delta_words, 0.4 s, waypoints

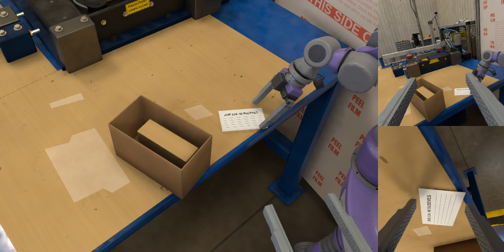R 201 790 690, -50 87 -5, 11 0 -99, 80. L 153 460 230, -23 7 97, 97 7 23, 80. Camera 817, 0 78 63, 100 0 0

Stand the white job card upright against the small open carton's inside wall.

R down 13 away 1 tipaway 0 open 1 L right 0
